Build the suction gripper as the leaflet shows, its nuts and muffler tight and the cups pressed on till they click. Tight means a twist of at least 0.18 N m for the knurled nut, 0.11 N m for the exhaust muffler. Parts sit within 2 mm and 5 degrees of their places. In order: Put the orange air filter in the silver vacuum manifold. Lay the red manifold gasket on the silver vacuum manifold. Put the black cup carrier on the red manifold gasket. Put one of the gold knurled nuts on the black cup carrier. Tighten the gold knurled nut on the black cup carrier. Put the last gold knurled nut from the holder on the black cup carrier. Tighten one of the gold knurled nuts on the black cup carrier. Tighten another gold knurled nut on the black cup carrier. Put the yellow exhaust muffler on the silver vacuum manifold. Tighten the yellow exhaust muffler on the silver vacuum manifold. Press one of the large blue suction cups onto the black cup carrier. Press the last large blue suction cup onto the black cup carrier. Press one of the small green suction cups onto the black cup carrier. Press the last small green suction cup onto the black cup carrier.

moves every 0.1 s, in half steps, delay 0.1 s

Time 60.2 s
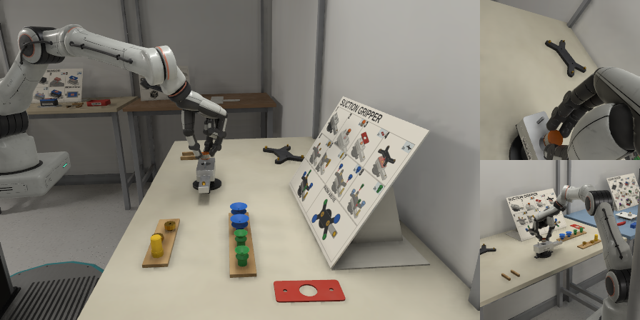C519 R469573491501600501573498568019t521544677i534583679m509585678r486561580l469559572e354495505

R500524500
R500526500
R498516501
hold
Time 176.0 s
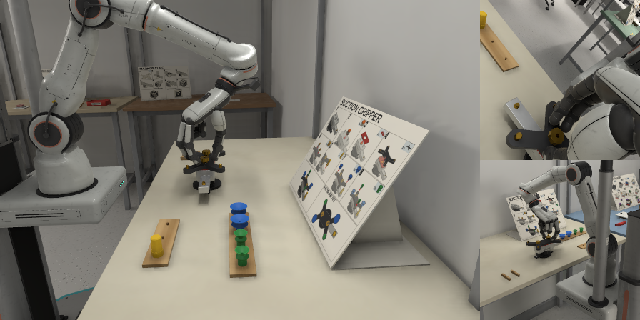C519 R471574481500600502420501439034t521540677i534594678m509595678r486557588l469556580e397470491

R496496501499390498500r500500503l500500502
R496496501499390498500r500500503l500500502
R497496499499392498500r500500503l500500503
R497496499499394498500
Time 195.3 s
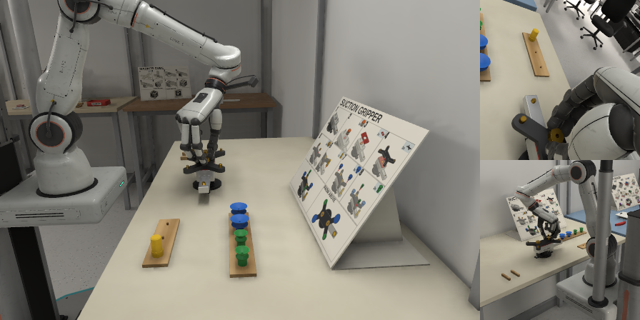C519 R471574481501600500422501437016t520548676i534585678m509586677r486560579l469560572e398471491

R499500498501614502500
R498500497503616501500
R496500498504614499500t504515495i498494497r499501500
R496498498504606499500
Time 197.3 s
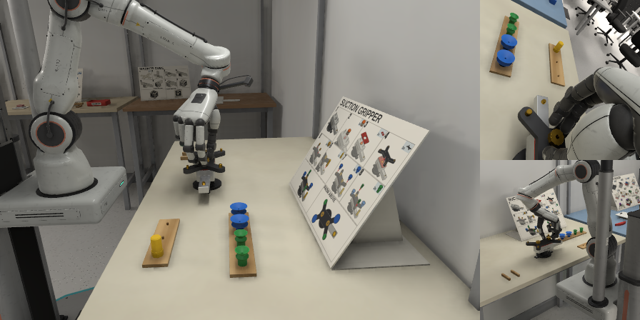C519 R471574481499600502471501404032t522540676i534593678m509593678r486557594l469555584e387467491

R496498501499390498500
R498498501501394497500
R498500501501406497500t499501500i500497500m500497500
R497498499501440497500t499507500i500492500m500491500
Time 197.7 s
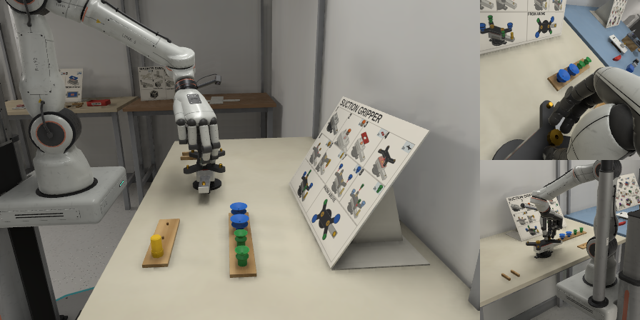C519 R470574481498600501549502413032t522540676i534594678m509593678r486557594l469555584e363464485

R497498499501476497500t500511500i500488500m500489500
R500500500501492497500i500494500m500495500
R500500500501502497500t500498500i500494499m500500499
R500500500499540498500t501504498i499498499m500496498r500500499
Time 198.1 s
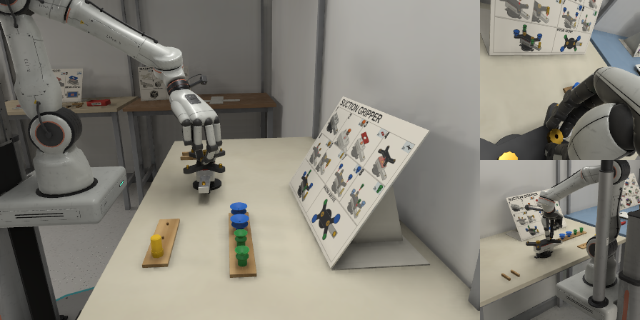C519 R470574481499600501566501424018t521546677i534585679m509585679r486557594l470555584e354464483

R500500500500580500500t501510496i498495498m500493497r500500496l501501497
R503502501500604500500t502517495i498493497m500491497l501501496
R502500499501612502500r500500496
R502500499499614503500r500500496l501501496
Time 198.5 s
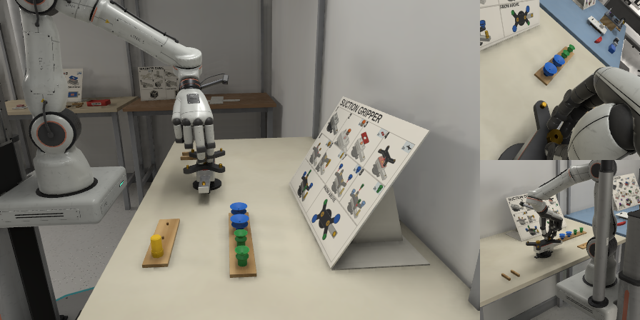C519 R470574481501600501498501400016t521546676i534584678m509584678r486557590l470556581e375465488

R502500499499614503500r500500496
R503500498501616502500r500501496l500501497
R503500498502614503500r500501496l500501497
R502500496502616503500
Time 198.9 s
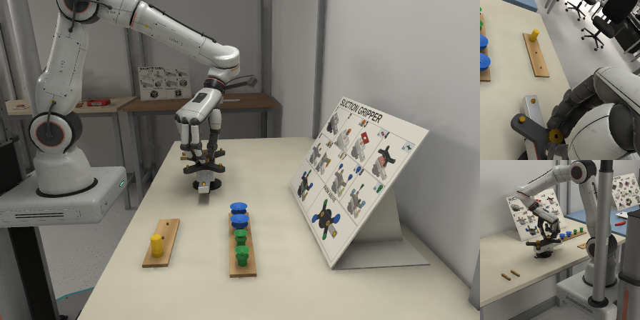C519 R470574481501600500430501429016t521547676i534584678m509584678r486557586l470557577e393469491

R501500497503614501500r500501496l500501497
R499500496502614499500
R499500496502614499500r500501497l500501497
R499500496503606501500r499502498
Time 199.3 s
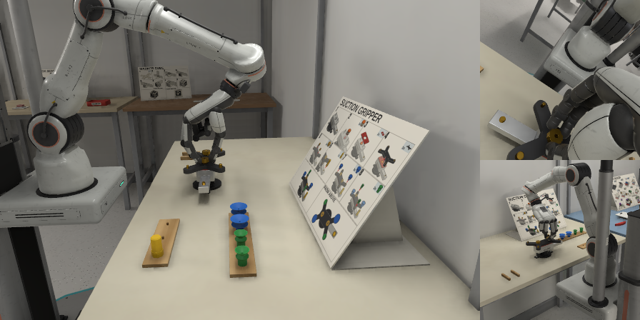C519 R470574481501600499400501508016t521547676i534585678m509584678r486558582l469559574e406475486

R499500496504592499500t502511497i499494498m500495498
R498498497503556498500t501504499i499498499m500498499r500500501l500500501
R498498497503514498500t500499500i500501500m500501500
R497500499502496499500t500499500i500501500m500501500
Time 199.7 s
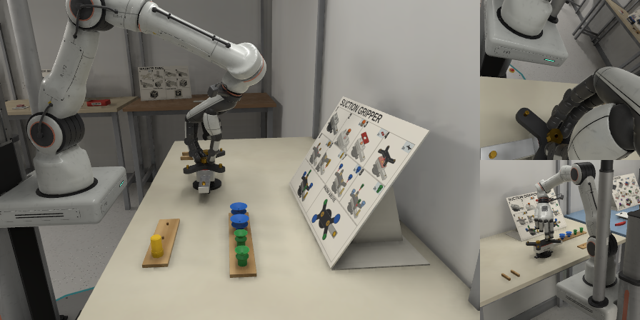C519 R470574480500600500419500558018t521546676i534585678m509584678r486559581l469559573e405474479

R497500499501494497500t500498500i500502500m500502500r500499500
Rt500498500i500502500m500502500
R499498498500498500500t500495500i500506500m500507500r500499503l501499502
R499498498m500507500r500499507l501498505
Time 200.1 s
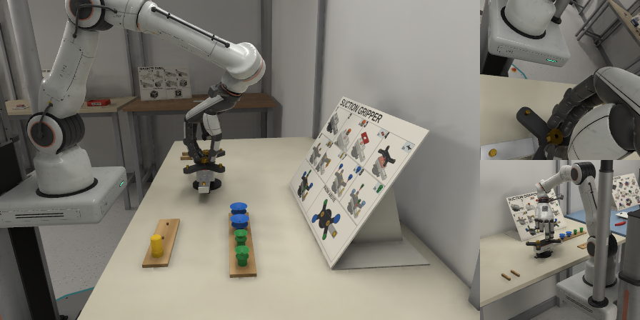C519 R470574480501600500417501556022t520544676i534588678m509587678r486558581l469559574e405474479

Ri499504500l500500505
R497498499500492500500i499502500l500498506
R497498499500460500500r500500503l501498505
R498500501500424500500t501500501r500500503l501498504
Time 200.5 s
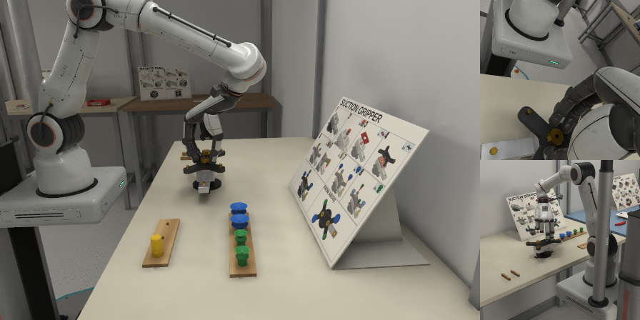C519 R470574480501600500413501550031t520540676i534593678m509593678r486557588l469557580e405474480

R499500503500402500500
R499500503498394501500r499500503l500500502
R498500501497390499500
R498498501497390499500
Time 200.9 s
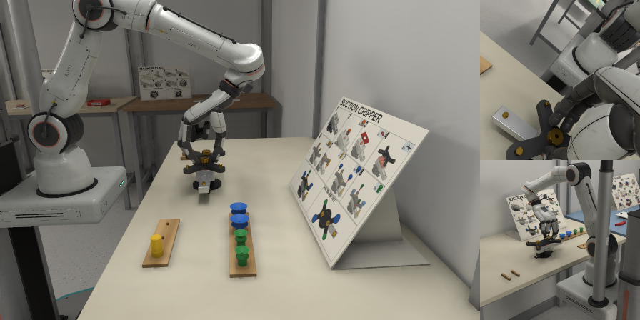C519 R470574480501600502402501478032t522540677i533593678m509593678r486557592l469556584e405474486

R498498501497388499500
R498498501497392499500r500501501
R497498499497392499500
R497500499497390499500
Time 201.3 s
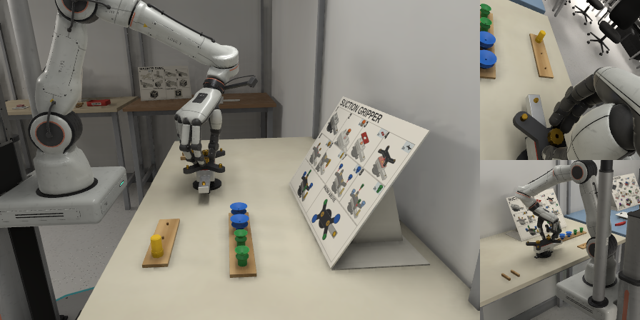C519 R471574481500600502452502412031t522540677i533593678m509593678r486557594l469556585e392469491

R497500499499390498500t499499500
R496500501499390498500
R494500499499396498500
R494500499499408498500t499503500i500499500m500497500
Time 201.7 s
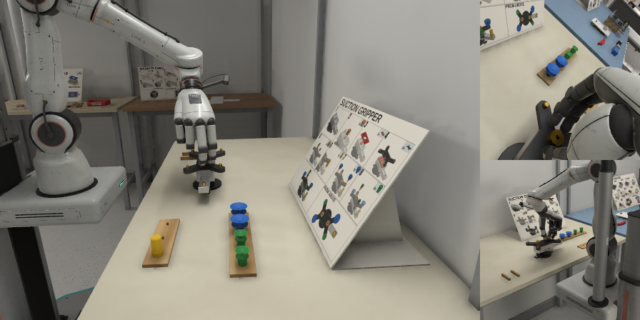C519 R471574481499600501532502405031t523540677i534593678m509593678r486557594l469556585e369464487

R494500499501440497500t499509500i500493500m500492500
R497500499501476497500t499511500i500489500m500488500
R500500500501492497500t499505500i500490500m500495500
R500500500499502498500t499505499i500495500m500495499
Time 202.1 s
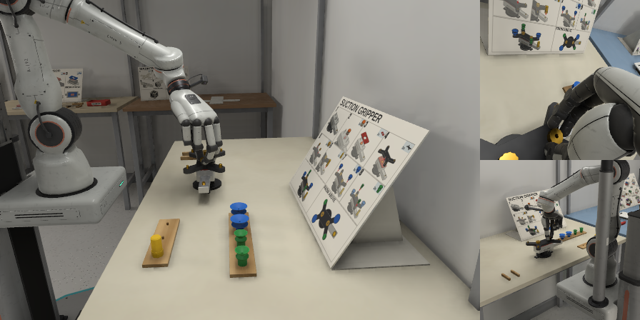C519 R470574481499600501565501424017t522547677i534586678m509585679r486557594l469556585e354464483

R499502498499540498500t500504499i500499500r500500499
R501502497500580500500t501511497i499497499m500494498r500500496l501500497
R503500501500602500500t502517495i498494497m500492497l501501496
R503502501499610503500t502518494i498493497r500500496
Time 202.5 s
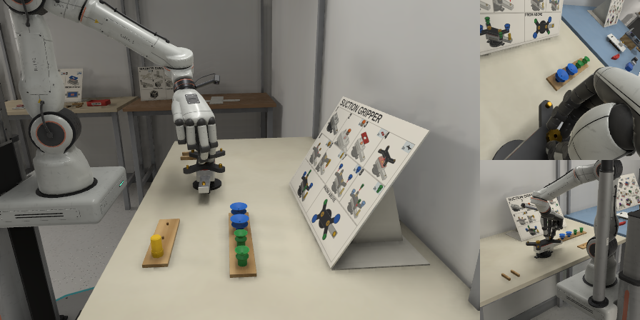C519 R470574481500600501531501405012t520549677i534583678m509582677r486557592l470556583e362464485

R504502499499614503500r500500496l501501496
R503500498501616502500t503517495i499492498r500500496
R503500498501616502500m499493497r500501496l501501497
R502500496501616502500r500501496l500501497
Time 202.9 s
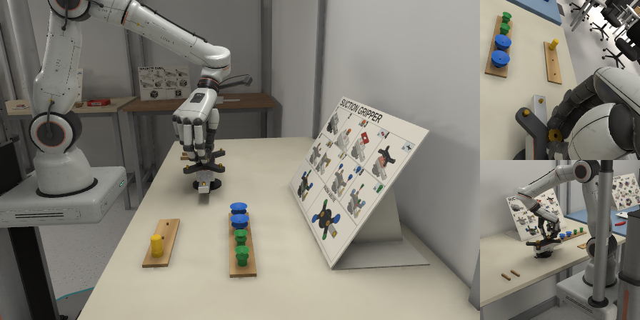C519 R470574481501600501447501415013t520549677i534584678m509582678r486557587l470557578e387467491

R502502496501614502500
R501502494503614501500m500493497r500501496l500501497
R499500496503612501500
R498500494503612501500t504515495r500501497l500501497
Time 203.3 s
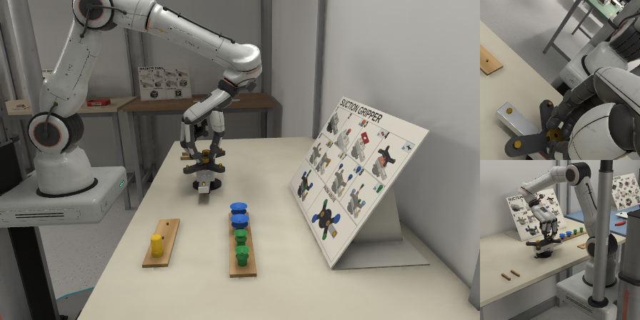C519 R471574481501600499401501486009t520551676i534583678m508580677r486559583l470558575e404474488

R497500495504608499500t503514496i498495498r500502498
R497500495504596499500t502510497i499496498m500497499r500501499
R495500496503554498500t501504499i499498499m500499500r500500501l500500501
R496500498503514498500t500499500i501501500m500502500r500498503l500499503
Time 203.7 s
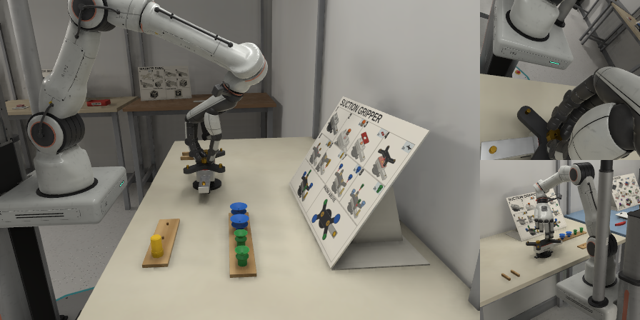C519 R470574480500600499418501557009t520551676i534583677m508580677r486560580l469559573e406475480

R497500499502496499500t501497500i500503501m500503500
R497500499502486499500t501498500i500504501m500504500r500499502
R497500499502454499500t501497500i500504500m500504500
R497500499500420500500t501495500i500506500m500507501r500499503l501499503
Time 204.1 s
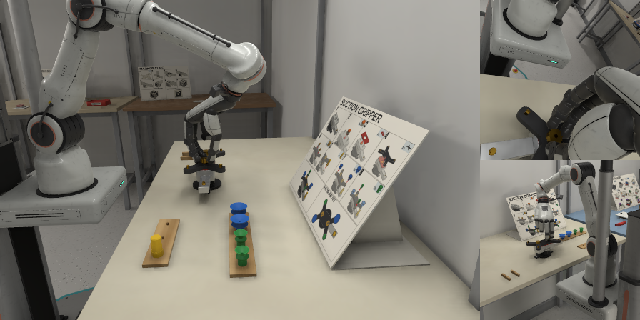C519 R470574480501600500414501551016t520548676i534586678m508583677r486558583l469558576e405474480

R498500501497400499500t501493500i500506500m501509501r500499506l501498505
R499500503497394499500r500499507l500498505
R498500501498392501500r499500506l501499505
R500500500498390501500i500501500r499500504l501499504
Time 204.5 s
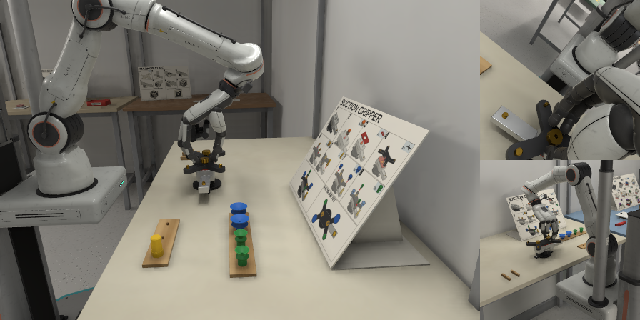C519 R470574481502600502403502478030t521541676i534592678m509593678r486557590l469556581e405474486

R500500500497390499500
R499500498497390499500r500500501
R499500498497388499500r500500501
R500498500499390498500
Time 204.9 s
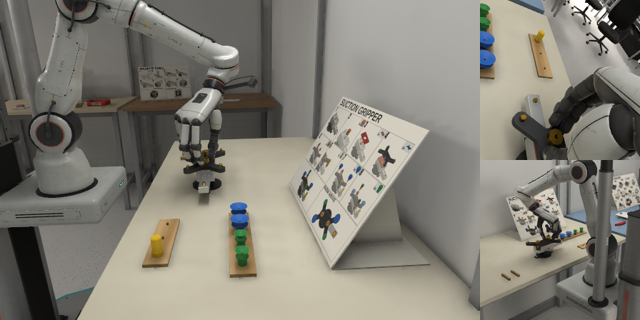C519 R471574480500600502451501413031t521540676i534593678m509593678r486557593l469555584e392469491

R496498501499390498500
R496498501499390498500
R497500499501394497500
R497500499501408497500t500502500i500497500m500497500
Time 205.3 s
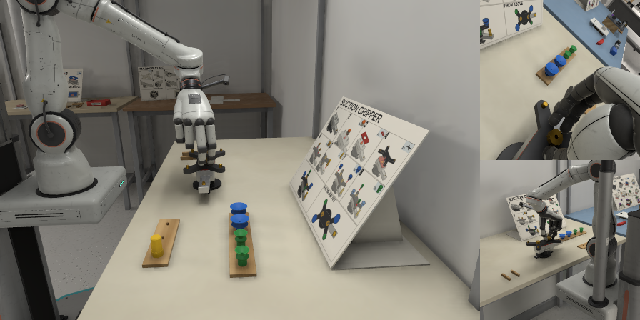C519 R470574481498600501532501405032t521540676i534593678m509593678r486557594l469555584e369464487

R497498502501440497500t500507500i500492500m500492500
R498500501501476497500t500511500i500488500m500489500
R500500500501490497500t500502500i499499500m500499500
R500500500502494499500t501508498i499496499m500497498r500501497l501501498
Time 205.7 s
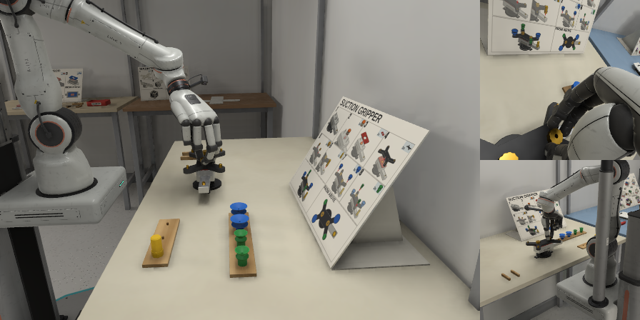C519 R470574481499600500565501424017t521547677i534585678m509585678r486557594l470555584e354464483

Rt501515496i499493498m500493497r500500496l501501496
Rt500501500i500497500m500498500r500500501l500500501
Rt500499500m500501500r500500502
Rt501506498i499497499m500498499r500501499l499500500
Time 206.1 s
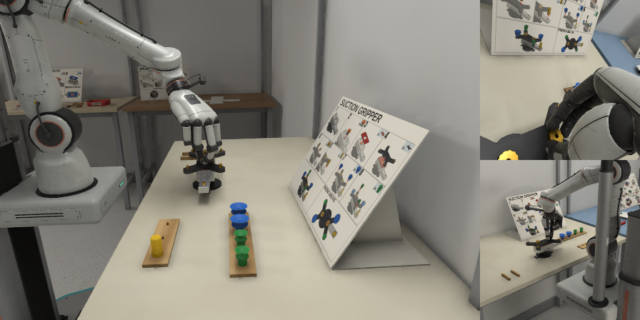C519 R470574481499600501566501425014t521549676i534584678m509584677r486557592l470556583e353464483

R499500498500506500500t502514496i499494498m500494498r500500496l501501496
R499500498500542500500t501516495i499492497m500492497r500500496
R502500499500582500500r500500496l501501496
R504500499498604501500t501515496r500500496l501501497
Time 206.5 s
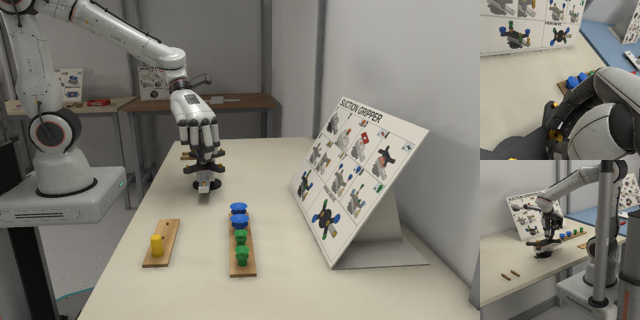C519 R470574481500600501548501413011t522550676i534583678m509583677r486557589l470556580e357464483

R503498498499610503500r500501496l500501497
R502500499499614503500t503516495r500501496l500501497
R502500499499616503500r500501496l500501497
R503500498501614502500
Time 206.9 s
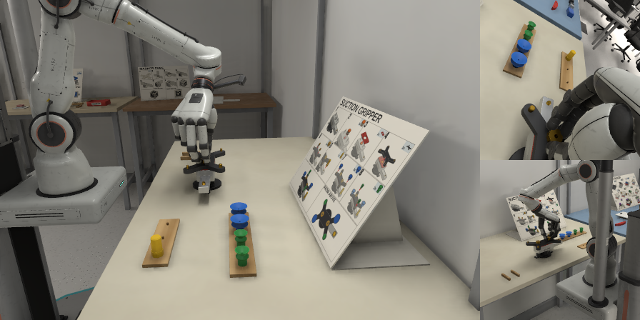C519 R470574481501600501467501406014t520549676i534583678m509584677r486558584l470558576e382466490

R502500496501616502500t504517495r500501497l500501497
R499500496502616503500
R499500496504616502500i497491497r499502498
R499500496503612501500
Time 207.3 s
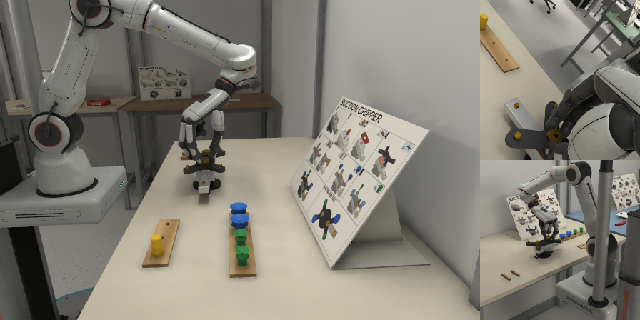C519 R471574481501600500406501466015t521548676i535585678m509585677r486559581l469559573e402473490

R498500497503612501500
R498500497502606499500i498490497r500502499
R498498497502594499500t503513496i499492498m500495498r500501499
R496498498504554499500t501502499i500499499m500500501r500500501
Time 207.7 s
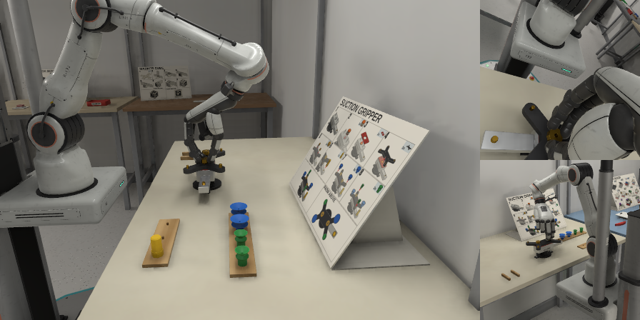C519 R470574480500600498411501546012t521550676i534584678m509583676r486561580l469559573e407475482

Rt500497500i500503500m500504501r500498501l500500501
R496498498502496499500t500496500i500504500m500504501
R497498499501486497500t500497500i500503500m500504500
R497500499501454497500t500497500i500503500m500504500
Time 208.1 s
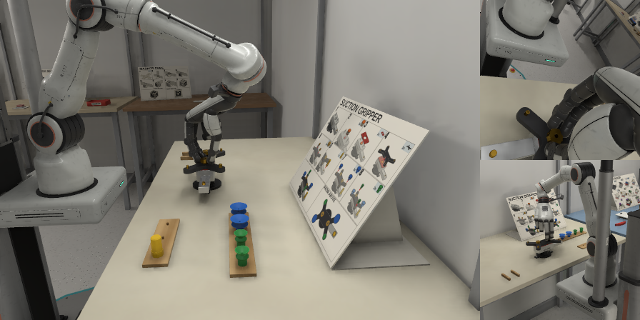C519 R470574480500600500417500556018t521546676i534586678m509586677r486559581l469559573e405474479

R497500499500420500500t500495500i500506500m500507500r500500502l500499502
R500500500498402501500t500494501m500508501r500500505l500500504
R501500502498396501500m500504501r500499505l501497507
R499498503498390501500r500499508l501499506
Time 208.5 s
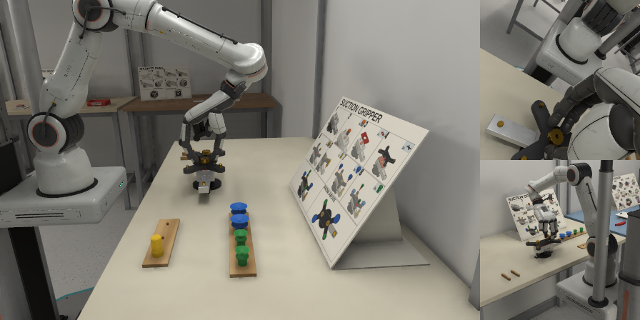C519 R470574480501600501400501499030t521541676i534592678m509593678r486559584l469558576e406475484

R498498501497388499500r500499507l501498505
R497500499497388499500r500500503
R497498499497390499500r500499503l501499503
R498498501497390499500r500499502
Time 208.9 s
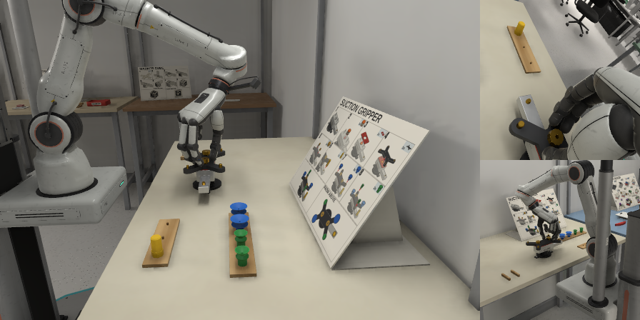C519 R471574480500600502435502424032t522539677i534593678m509593678r486558591l469556582e397470491

R496500501497390499500
R496498501499392498500
R494498499499392498500t499500500
R496500498499396498500
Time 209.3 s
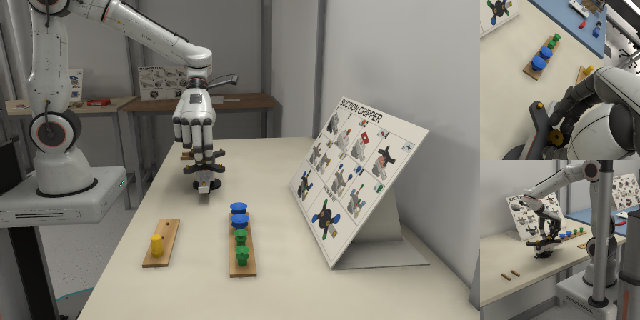C519 R471574481499600501512502401032t522540677i534593678m509593678r486557593l470556584e375465488

R497500499501406497500t500504500i500499501m500497500
R496500501501442497500t499509500i500493501m500491500
R497500499501476497500t499511500i500489500m500489500
R500500500501490497500t500504499i499497499m500498499
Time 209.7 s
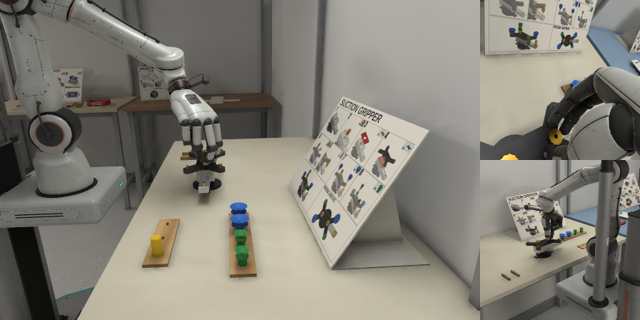C519 R470574481498600501564501423023t521545677i534590679m509588678r486557593l469556584e355464483

R499500498501502497500t501511497i499495498m500495498r500501497l501500498
R499500498500540500500t502517495i498493498m500492497r500500496l501500496
R502500499500580500500t502519495i499490498m499490497r500500496
R503500501500604500500r500500496l501501496
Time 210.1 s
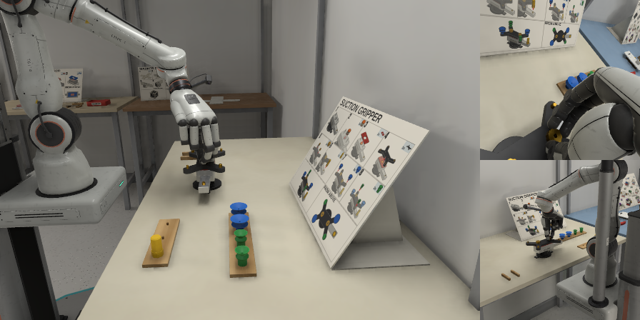C519 R470574481499600501549501413014t521549676i534585678m509584678r486557590l470556582e357464483

R503500501499612503500r500500496l501501496
R503502498499612503500m500495498r500501496
R503502498499614503500t503518494r500501496l500501497
R503502498501616502500r499501496l500501497
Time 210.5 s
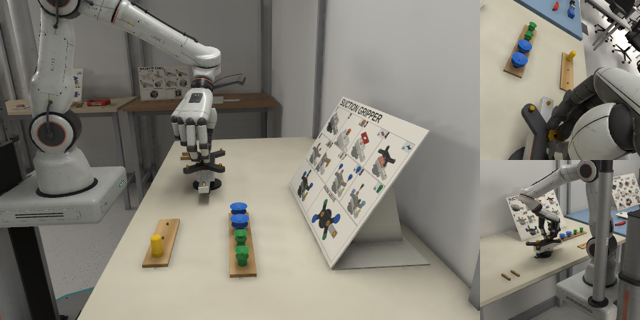C519 R470574481501600501467501406012t520549677i534584678m508582677r486557586l471557577e381466490

R502502496502614503500t504517494r499501496l500501497
R501502494502616503500
R501502494503616501500r500502498l499501498
R499502496503614501500t506519494r500502498
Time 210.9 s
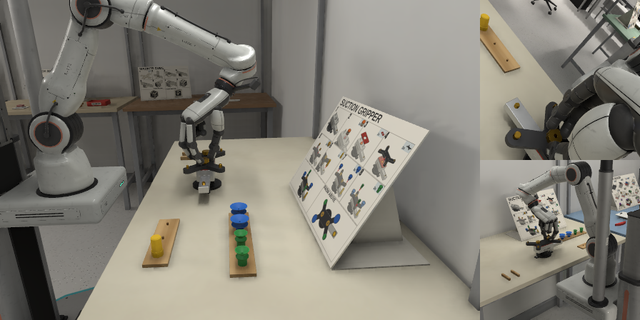C519 R470574481501600500406501466014t519549676i535585678m508583678r486558582l470558574e402473490

R498502497503612501500
R498502497503608501500t508519494m500492497r499502498
R496500498503594498500t510519495l501501499
R497498495503558498500t507519495
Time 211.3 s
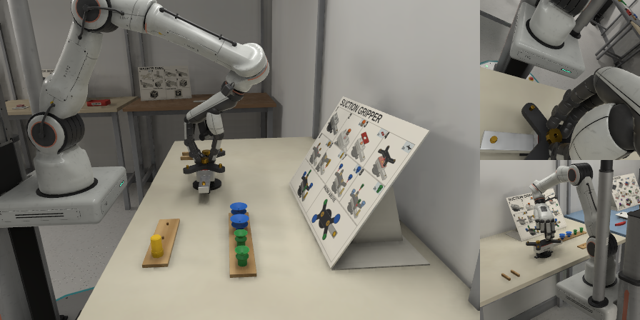C519 R470574481500600499411500545010t517551676i534584678m509581677r485561579l469559573e407475482

hold
Rt505516495
hold
Rt505512496i499495498m500495498
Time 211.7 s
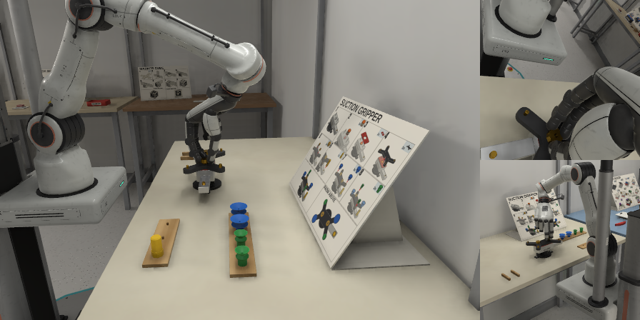C519 R470574480501600500420501559010t517551676i534583678m509582677r485561579l469560572e405474479

R497500499500498500500t502505499i499498499m500498499
R497500499500494500500t500501500i499500500m500500499
R497500499500494500500t501500500i499501500m500501500
R497500499500494500500t500500499i500501500m500501500
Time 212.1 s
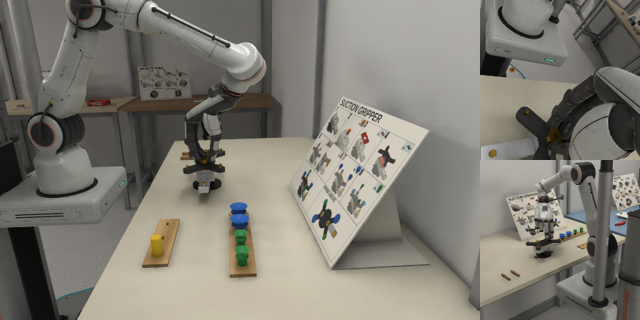C519 R470574480501600500418500557015t516548677i535586678m508583677r485561579l469560572e405474479

R497496499500492500500t500499499i500502499m500502500
R499492498500492500500t501495500i500505500m500505500r500499502l500499502
R499482498t503489500i500508500m500511500
R499476498t505490500i500507500m500512500r501497509l501497507
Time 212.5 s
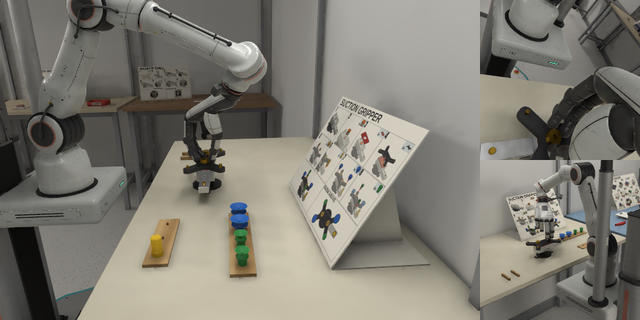C519 R470573480500600500415500553021t517545676i534589678m508587677r485561580l469559573e405474480

R499470498t504495500i500504500m500506500r500498505l502496506
R497468499m500501501r500498509l501498507
R497478499t501501501r500499507l500499505
Rl500501504
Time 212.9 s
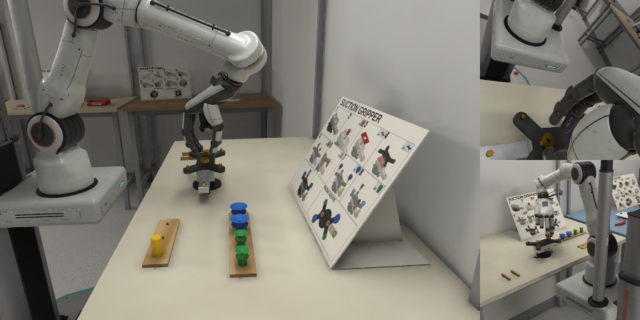C519 R470567480501600500415501553035t521538676i534594678m508595678r486558589l470556580e403473480

R500500500500500500500l500500503
Rr500500502
Ri499500500
Rt500494501i499508502m500494496
Rt499478503i496525504m499477480
